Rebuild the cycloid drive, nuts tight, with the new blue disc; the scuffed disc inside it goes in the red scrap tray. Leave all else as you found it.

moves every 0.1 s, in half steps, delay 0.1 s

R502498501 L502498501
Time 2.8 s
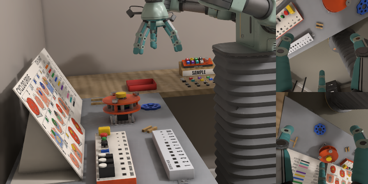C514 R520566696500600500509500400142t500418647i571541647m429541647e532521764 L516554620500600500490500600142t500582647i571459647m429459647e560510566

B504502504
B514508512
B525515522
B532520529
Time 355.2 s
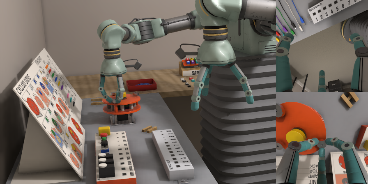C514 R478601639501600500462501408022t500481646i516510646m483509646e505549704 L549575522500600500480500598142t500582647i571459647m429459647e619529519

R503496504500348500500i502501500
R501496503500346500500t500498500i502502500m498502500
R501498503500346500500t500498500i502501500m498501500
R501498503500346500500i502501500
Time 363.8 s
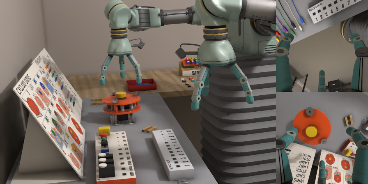C514 R485583646499600500505500400138t500424647i567538647m432539647e504535714 L549575522500600500480500598142t500582647i571459647m429459647e619529519

R552430544500378500500
R550434543500384500500e508442542
R544440541500396500500e509450536
R532456530501426498500
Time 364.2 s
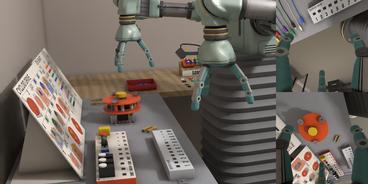C514 R493572652499600499567500426142t500417647i572541647m429541647e504524722 L549575522500600500480500598142t500582647i571459647m429459647e619529519

hold
hold
hold
hold
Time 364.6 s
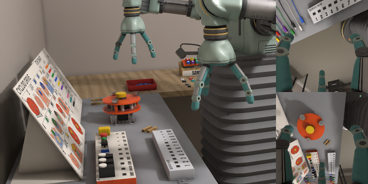C514 R497567656500600500587500451142t500417647i571541647m429541647e505520725 L549575522500600500480500598142t500582647i571459647m429459647e619529519

hold
hold
hold
hold
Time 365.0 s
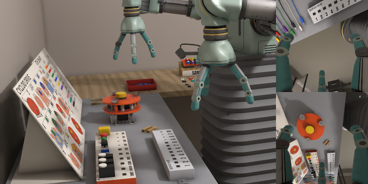C514 R497567656500600500587500451142t500417647i571541647m429541647e505520725 L549575522500600500480500598142t500582647i571459647m429459647e619529519

hold
hold
hold
hold
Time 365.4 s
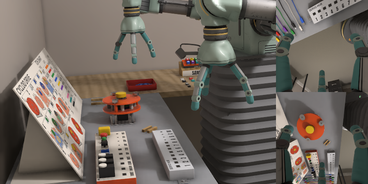C514 R497567656500600500587500451142t500417647i571541647m429541647e505520725 L549575522500600500480500598142t500582647i571459647m429459647e619529519

done
